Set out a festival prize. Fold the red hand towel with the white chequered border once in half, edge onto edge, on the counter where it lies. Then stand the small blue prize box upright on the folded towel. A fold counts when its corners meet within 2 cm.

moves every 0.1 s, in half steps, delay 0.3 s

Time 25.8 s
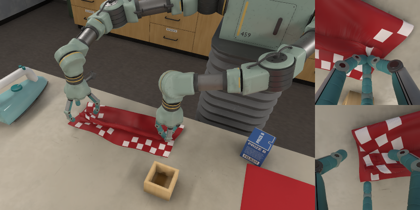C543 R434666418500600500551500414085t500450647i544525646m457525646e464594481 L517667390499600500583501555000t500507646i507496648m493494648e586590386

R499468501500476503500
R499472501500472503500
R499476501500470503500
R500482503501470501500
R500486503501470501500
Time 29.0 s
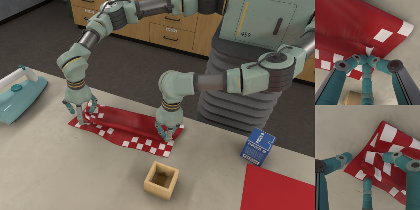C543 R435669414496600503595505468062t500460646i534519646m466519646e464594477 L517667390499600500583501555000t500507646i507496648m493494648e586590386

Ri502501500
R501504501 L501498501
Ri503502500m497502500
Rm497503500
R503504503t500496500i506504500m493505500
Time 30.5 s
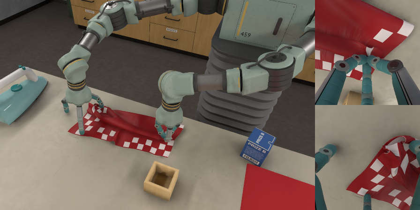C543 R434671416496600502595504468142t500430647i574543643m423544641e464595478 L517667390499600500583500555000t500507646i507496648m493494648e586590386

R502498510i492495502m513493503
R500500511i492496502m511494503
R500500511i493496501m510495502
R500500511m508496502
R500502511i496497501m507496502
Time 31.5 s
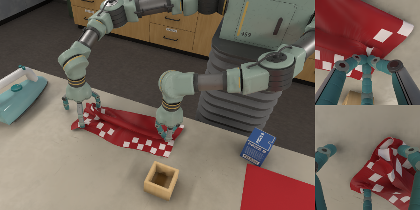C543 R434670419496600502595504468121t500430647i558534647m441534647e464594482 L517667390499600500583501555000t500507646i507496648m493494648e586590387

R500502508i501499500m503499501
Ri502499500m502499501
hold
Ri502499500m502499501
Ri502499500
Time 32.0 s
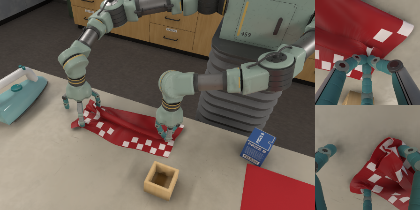C543 R434670421497600502595504468121t500430647i558534647m441534647e464594483 L517667390499600500583501555000t500507646i507496648m493494648e586590387

hold
Rm502499500
hold
Rm501499500
Rt500498500i503501499m499500500
R500502500t500492500i509504499m493504501
R497502497i510505499m492504500
R494502492i509505499m492504500
R493502490m495502500
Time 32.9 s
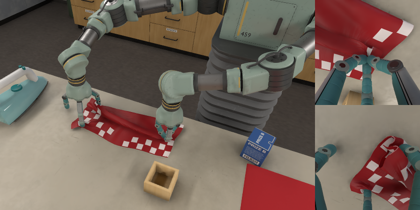C543 R434670421496600502595504468124t500430647i561535647m440535647e464594483 L517667390499600500583501555000t500507646i507496648m493494648e586590387

R494502492i501501500
Ri498499501
R501500499i496498501m501499500
Ri495498501m502498500
R503492500i495498501m503498500
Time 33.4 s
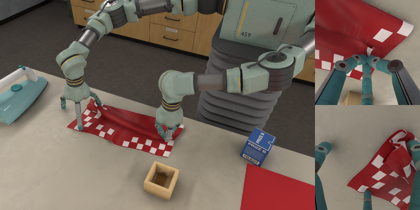C543 R432670420496600501595504468142t500422647i572541645m429541646e464594481 L517667390499600500583501555000t500507646i507496648m493494648e586590386

R503478500m503498501
R503460500i497499501m503498501
R503446500i499500500
R504444501i501500500
R503452503
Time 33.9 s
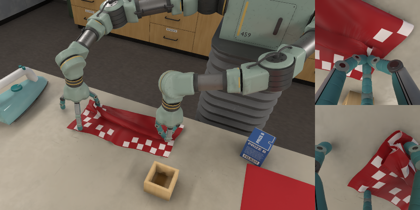C543 R432669419496600502595504468141t500422647i567539646m431540646e464594480 L517667390499600500583500555000t500507646i507496648m493494648e586590386

R503468503
hold
hold
hold
Rt500505501i493496501m506497501
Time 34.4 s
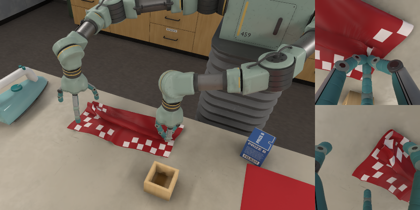C543 R432659419496600502595505468140t500422647i567539647m433539647e463589482 L517667390499600500583501555000t500507646i507496648m493494648e586590386

Rt500521504i482490504m518490504
Rt500527505i482490504m518490504
Rt500527504i482490503m518489503
Rt500527501i482490501m518489501
Rt500527498i482490499m518489499
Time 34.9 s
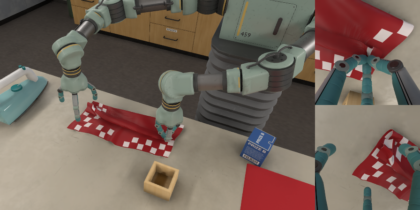C543 R432659419496600502595505468117t500434649i558533649m442533649e463589482 L517667390499600500583501555000t500507646i507496648m493494648e586590386

Rt500526496i482490498m518490498
Rt500521495i484491498m516491498
Ri487492498m514492498
Ri488493498m513493498
Ri488493498m512493498
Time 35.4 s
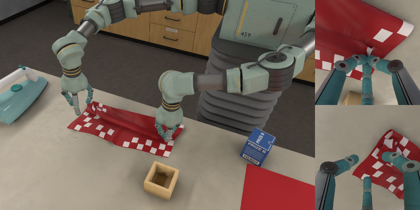C543 R432659419496600502595505468049t500476649i532518649m468518650e463589482 L517667390499600500583501555000t500507646i507496648m493494648e586590386

hold
hold
R517498517496516496500t500498500i499499499m501500499 Lm535522466
R533500532494532492500 L504496501t500480486i474516477m527517476
R547502549494542492500 L504486504t500497496i492505492m509506492
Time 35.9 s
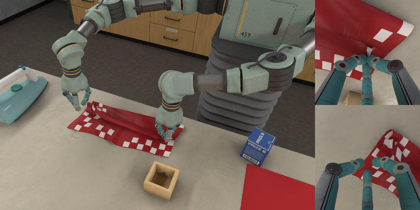C543 R432659419496600502595505468017t500485647i515509647m485508647e463589482 L517667390499600500583501555000t500507646i507496648m493494648e586590386

R553504554497546494500 L506474511501498499500t500508500i506497498m494498498
R552512556499546499500 L506462525501494499500t500510501i508495500m492497499
R548520552500546500500 L505462541500488500500t500511502i509493501m492496500
R533528538500546500500 L505482552499484501500t500505501i506496502
R522532521500544500500 L505504555499484501500t500501500i502499500m498499500
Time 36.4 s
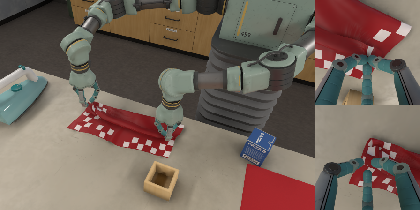C543 R439660427500600500584500445018t500483647i515508646m486509646e463589491 L517665391500600500583500556004t500511645i508496645m491494646e586589386

R510530501500536500500 L504524542500484503500
R501524484500526500500 L500530523499484504500
R492512462 L499528496499482504500t500499500m501500500
R486500445 L495520473499482504500
R479488435 L491508455500482506500
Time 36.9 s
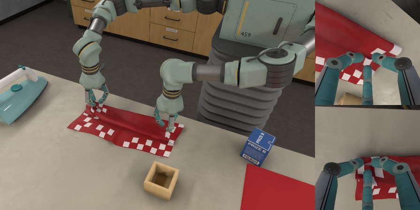C543 R445667432500600500562500422018t500483647i515508646m486509646e463589499 L517664401499600500576501565020t500518647i515491646m485491646e585587387

R476482432500500500500 L488500444499484507500
R473476433 L488492441497484509500
R473476433 L488490444497484509500
R472480434 L488494446496482510500
R473486435 L488500452496484510500
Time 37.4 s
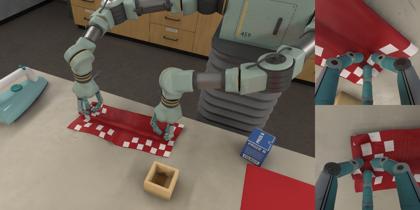C543 R440667420500600500559500419018t500483647i515508646m486509646e463593487 L514668393495600499567504574018t500517647i515491646m485491646e586591387

R476498441 L490504465496488510500
R482510449 L494504477
R491510469 L498500490
L503498497499500501500
L503496503
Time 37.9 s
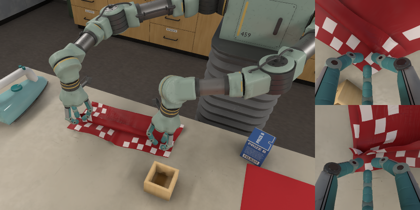C543 R434665405501600500559500419018t500483647i515508646m486509646e465595470 L511668382489599495557510581018t500517647i515491646m485491646e587592386

R503496503
hold
hold
R509486520 L510484518501500496500
R515476545 L516474538504500490500
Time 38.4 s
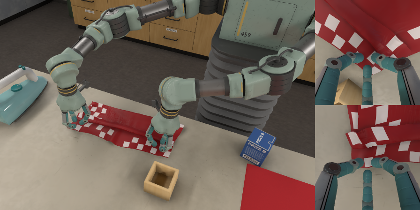C543 R433666402500600500559500419018t500483647i515508646m486509646e467596464 L510668381488599495557511581018t500517647i515491646m485491646e587593386

R520476572 L525470563507500487500
R524486587 L532478579507500484500e489492509
R526502589 L534496583505500486500
R524514579 L532510576505500489500
R519522558 L526520556504500493500
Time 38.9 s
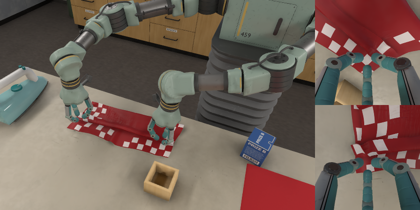C543 R435664410500600500559500419018t500483647i515508646m486509646e465594472 L513665388493600497557506582018t500517647i515491646m485491646e586590386

R513524535 L519522535
R507520510 L509520508
R500514489 L500514486
R492506468 L492506462499500504500
R488502452 L489500448497500506500
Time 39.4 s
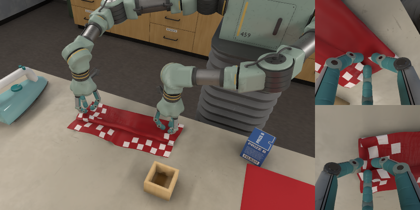C543 R438668424500600500559500419018t500483647i515508646m486509646e463593488 L518668401500600500557500582018t500517647i515491646m485491646e586591387

R488498444 L489498439496500507500
R488496441 L488496438496500507500
R486494442 L486496437496500510500
R486494442 L488494438496500510500
R486496448 L488494441495500511500
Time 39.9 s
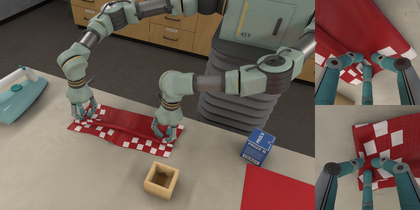C543 R436670415500600500559500419018t500483647i515508646m486509646e464596480 L516670391497600499558503582018t500517647i515491646m485491646e586593387

R491496455 L489494448493500510500
R494496466 L492494456494500509500
R497494475 L494494466496500507500
R500496486 L500496480
L501496493
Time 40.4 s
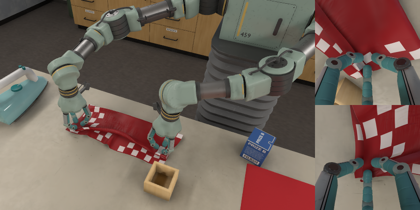C543 R432670403501600500559500419018t500483647i515508646m486509646e467597465 L512669378490599495557510582018t500517647i515491646m485491646e587593386

L503496500499500501500
hold
hold
R503496503
L506498503500502500500
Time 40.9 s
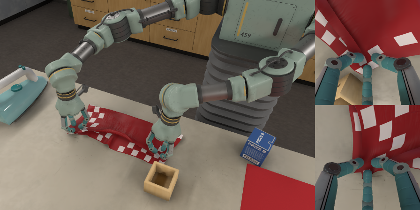C543 R432670400500600500559500419018t500483647i515508646m486509646e468598460 L511669374487599494557512581018t500517647i515491646m485491646e587593386

R503498503 L504498504499514499500
R504500501 L504500507497526497500
R504502501 L503500508494538497500
R504502501 L502500510494542497500
R503504503m499500501 L500502508494542500500
L502504507494538500500t500501500
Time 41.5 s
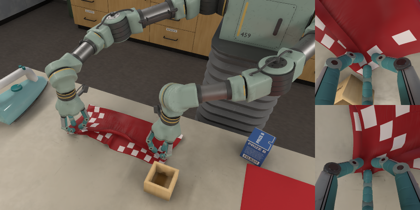C543 R432670400500600500559500419018t500483647i515508646m486509646e468598460 L511669375488599494565513575018t500517647i515491646m485491646e587593386

Ri500501501 L501504504497526500500
Rm498500501 L503504503497514500500
Lt500503501
hold
R504504501m498500501 Lt500504502
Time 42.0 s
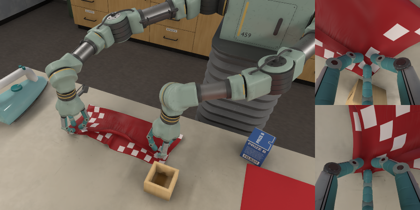C543 R431670400500600499559499419017t500483647i515508646m486508646e469598460 L510670376487599494583514555017t500515646i515491646m485491646e586593386

Lt500505502
Rm497500501
Rm497500502 Lm490495500
Lt500505503m491495500
R503504503i501502501 Lm490495500
Lm489494500
Rm496501502 Lm488493500
Lm488493500
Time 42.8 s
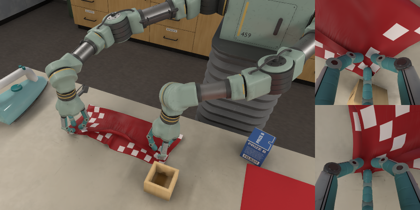C543 R432670400500600499559499419017t500483647i514508647m486508646e469598460 L510670376487599493583515553023t500515646i515491646m478487646e586593387

hold
hold
hold
Rm495501502
hold
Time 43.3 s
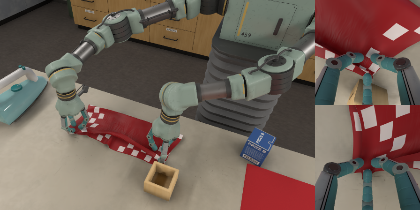C543 R432670400500600499559499419017t500483647i514508647m486508646e469598460 L510670376487599493583515553033t500515646i515491646m465479646e586593387

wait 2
Ri502502501
R503504506m494502502
R502504510
R500504517
R499504521
R496506524i502501500
R496506524i502500500m497499501
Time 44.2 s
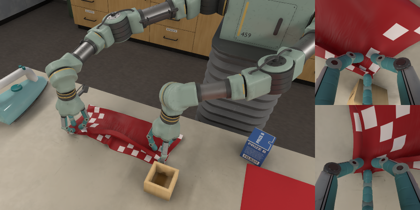C543 R432670401500600499559499419018t500483647i514509647m485509647e469598460 L510670376487599494583515553034t500515646i515491646m463479646e586593387

R499506521
R499506518m498498501
Ri501499500m498497501
hold
Rm498497501
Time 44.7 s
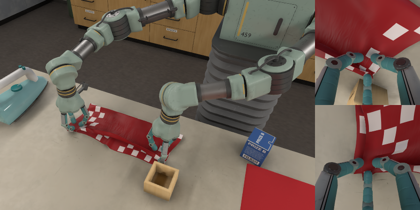C543 R431670404500600499559499419021t500483647i515510647m483511647e467598464 L510670376487599494583515553034t500515646i515491646m463479646e586593387

Ri500499500m498498501
Rm499498501
R503504506
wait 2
Ri500499501 L506488497500496500500t500499500i497502500m507504500
L508472494501494499500m510506500
L508458494504484499500t500498500m510506500
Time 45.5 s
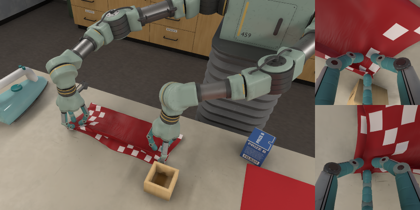C543 R430670405500600499559499419019t500483647i515509646m485508647e467598465 L510670376487599494583515553034t500515646i515491646m463479646e586593387

L506452500506474500500m510506500
Rm499501502 L507460507507464498500m510506500
L507472510506458497500m510506500
L509484514506456497500m510506500e496504507
Rm499501501 L510492515507456498500t500496498i494503497m505503498
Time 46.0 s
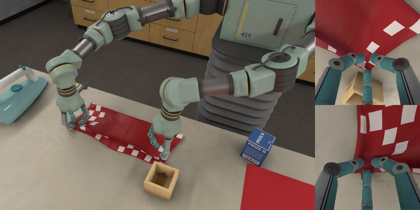C543 R430670405500600499559499419018t500483647i515508647m485507647e467598465 L511663375488599495577513562022t500514646i512493646m475486646e587589385

L510500515507456498500t500486493i483510489m515509491
L510508513506456500500t500501500i500499500m502501500
Ri500500499 L507514510504458499500t500497498i495503497m508504497
L507518507503462500500t500503501i503499502m498498502
L506520506503470500500t500504502i505498503m496498502
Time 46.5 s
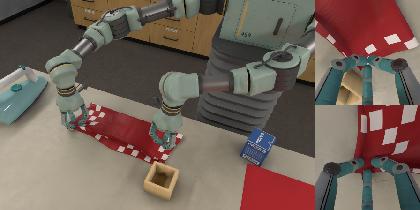C543 R430670405500600499559499419018t500483647i515508647m485508647e467597465 L512661378491600496552508585001t500508643i504497642m490494642e587588385

Rm499501501 L506524503501478501500t500499500i499501500m501501500
L503522497500488503500t500493497i492505495m508505496
L500518492499496504500t500491496i489506493m511506494
Rm498502500 L497510480496500507500t500505502i506497503m497498503
L495506470494500509500t500506503
